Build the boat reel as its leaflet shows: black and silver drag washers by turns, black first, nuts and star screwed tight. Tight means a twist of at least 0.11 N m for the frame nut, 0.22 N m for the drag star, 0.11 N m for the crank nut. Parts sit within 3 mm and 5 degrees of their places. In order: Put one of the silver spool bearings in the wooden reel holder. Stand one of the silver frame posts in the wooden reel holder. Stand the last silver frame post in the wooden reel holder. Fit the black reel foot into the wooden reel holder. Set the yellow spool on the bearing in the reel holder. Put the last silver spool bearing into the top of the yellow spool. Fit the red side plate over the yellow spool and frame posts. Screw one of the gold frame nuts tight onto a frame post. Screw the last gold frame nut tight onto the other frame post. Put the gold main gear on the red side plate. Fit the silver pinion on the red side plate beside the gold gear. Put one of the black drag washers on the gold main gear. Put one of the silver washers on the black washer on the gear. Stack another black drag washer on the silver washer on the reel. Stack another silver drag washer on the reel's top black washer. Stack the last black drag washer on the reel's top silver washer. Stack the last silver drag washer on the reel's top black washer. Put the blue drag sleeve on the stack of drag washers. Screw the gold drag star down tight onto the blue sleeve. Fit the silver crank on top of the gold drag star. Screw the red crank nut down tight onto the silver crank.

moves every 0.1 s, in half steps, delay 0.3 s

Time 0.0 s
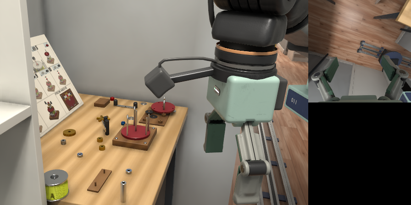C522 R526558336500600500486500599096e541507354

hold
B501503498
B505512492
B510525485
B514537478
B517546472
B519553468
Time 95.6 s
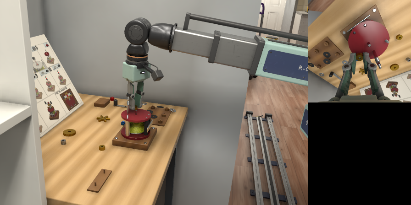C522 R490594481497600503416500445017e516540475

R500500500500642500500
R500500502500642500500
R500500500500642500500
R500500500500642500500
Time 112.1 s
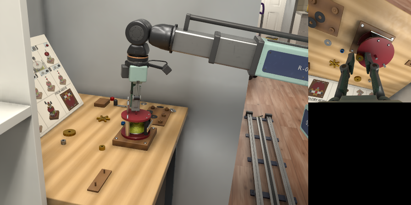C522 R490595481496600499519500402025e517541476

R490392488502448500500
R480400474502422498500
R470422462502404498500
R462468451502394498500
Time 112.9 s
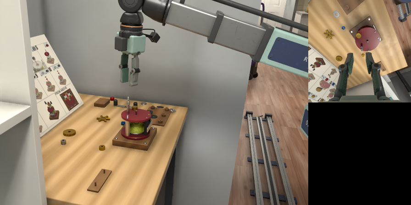C522 R485573473497600499576502435030e511521472

R461586446500390498500
R462594449500390498500
R463600453500390498500
R464600459500400500500
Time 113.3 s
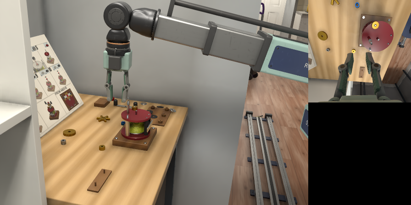C522 R476586463499600500600501506030e501533461

R468594462500412500500
R476576472500436500500
R485554481500456500500
R493528491500476500500
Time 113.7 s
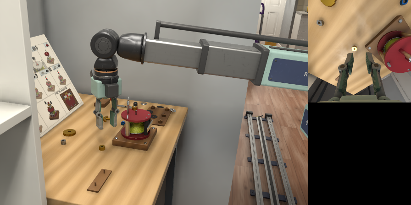C522 R471602456500600500581500558030e496545456

R499512496
hold
hold
hold
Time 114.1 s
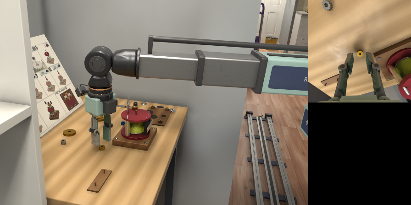C522 R468611453501600500563500577030e493554453

R500502502500478500500
R500504502500452500500
R502506502500426500500
R502506502500412500500
R500506500500406500500
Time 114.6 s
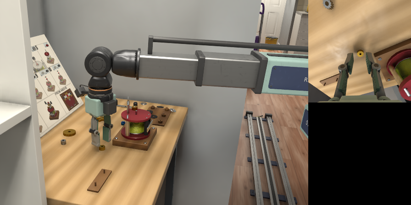C522 R468611453501600500561500580030e493555453

R500506500500404500500
R500506500500412500500
R500508500500424500500
R500514502500448500500
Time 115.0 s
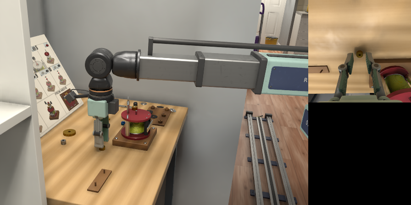C522 R468612453501600500516500599030e493556453

R500518502
R502514500500490500500
R500506500500498500481
hold
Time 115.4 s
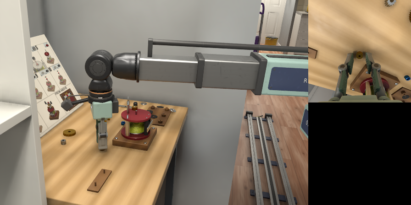C522 R468614454501600500468500595030e493557453

R500500500
hold
hold
hold
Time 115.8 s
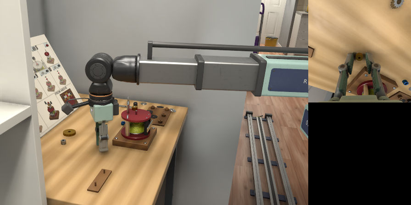C522 R468616454501600500464500593025e493558453

R500500500500500500493
R500500500500500500504
R500496500
R502478500500496500500
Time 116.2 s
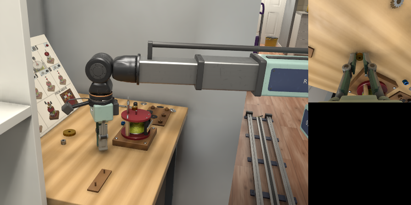C522 R468616454501600500465500594017e493558453

R506454503500488500500
R515424509500466500500
R528402517500442500500
R546390528500418500500
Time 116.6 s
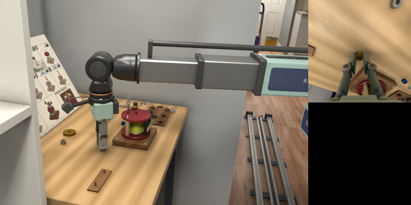C522 R469613454501600500463500593017e493557453

R560392539500402500500
R571412545500396500500
R572442543500404500500
R554484530500430500500
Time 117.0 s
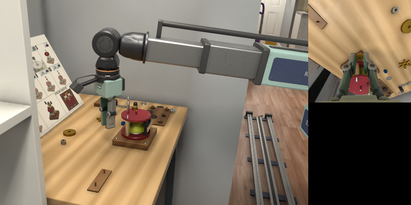C522 R474596457500600500432500573017e497544455

R531516518500458498500
R511522506
hold
R500504500502498500500
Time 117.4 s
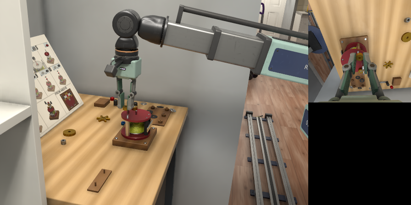C522 R485588464500600500404500529017e509534461

hold
hold
hold
R500502498
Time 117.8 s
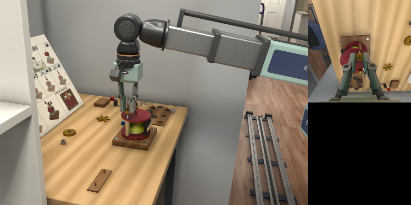C522 R486590464500600501403500524017e510536462

R501504496502500500500
hold
hold
R500504500
R500508500
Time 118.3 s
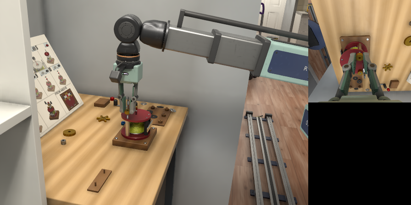C522 R486590464500600501403500524017e510537461

R500512500
R500512500
R500512502
R500512502
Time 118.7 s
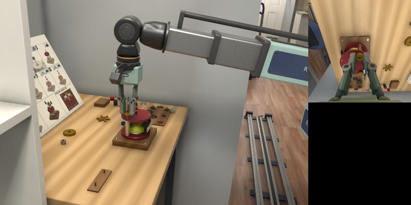C522 R486591464500600502403500524017e510538461

R500508500
R500504500
R500504500
hold
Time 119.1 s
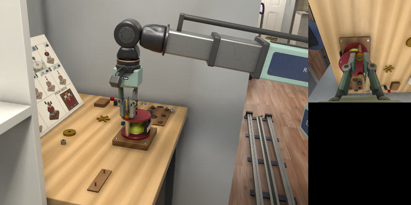C522 R486593464500600502403500524017e510539461

hold
R500504500500548498500
R500504500500596498500
R500504500500630498500
R500504500500638500500
R500504500500640500500
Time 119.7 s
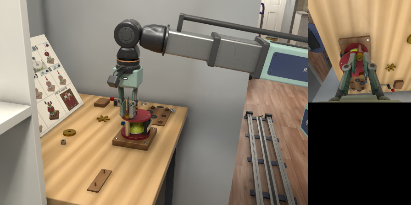C522 R486593464500600502407500538017e510540461

R500504500500640500500
R502504500500642500500
R502504500500642500500
R502504500500642500500
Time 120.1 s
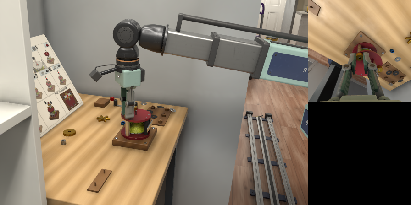C522 R486594464502600501465500594017e510540461

R502504500498642500500
R502506500498640500500
R502506500500640500500
R500506500500640498500
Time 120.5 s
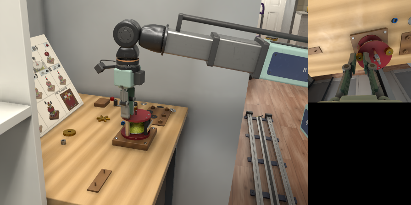C522 R486594464502600499548500588017e510540462

R500504500500642500500
R502504500500642500500
R502504500500642500500
R502502500500642500500
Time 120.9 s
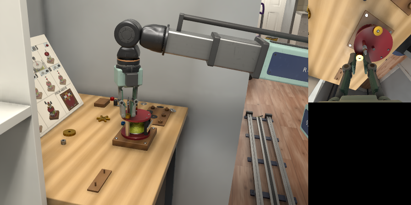C522 R486594463500600498598500522017e510540463

R502502498500642500500
R502500498500642500500
R500500498500632500514
R500500498500592500507
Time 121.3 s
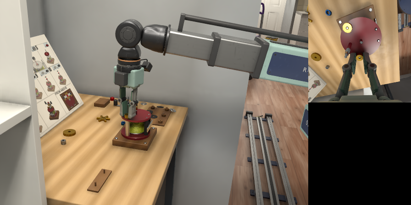C522 R486594463498600499573500432017e511540462

R500500498500546500500
R500500500
R500500500500496500500
R500500500500454500500
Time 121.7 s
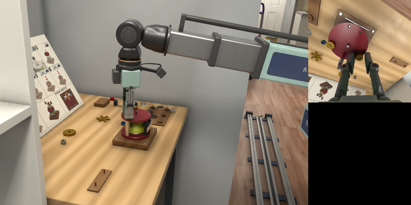C522 R486594463498600500522500402024e512540462

R500500500500408500500
R500500500500376500500
R500500502500364500500
R500500502500362500500
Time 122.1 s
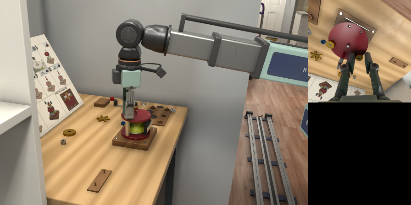C522 R486594463498600500534500406024e512540462

R500500502500360500500
R500500500500360500500
R498502500500360500500
R498500500500362500500
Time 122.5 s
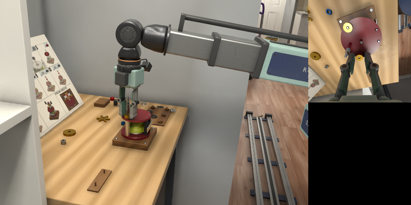C522 R486594463499600498592500460024e511540462

R498500500500362500500
R500500500500362500500
R500500500500360500500
R500500500500360500500
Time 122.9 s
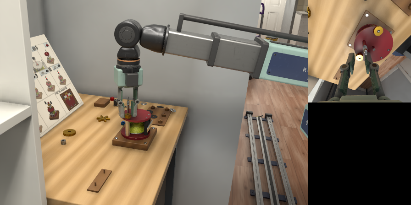C522 R486594463501600498590500543024e510540463

R500500498502360500500
R500500498502362500500
R500498498500362500500
R500498500500362500500
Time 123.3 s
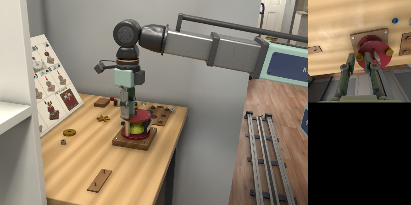C522 R486594464502600499527500596024e510540462

R500500500500360500500
R500500498500360500500
R500500498500362500500
R502500500500362500500
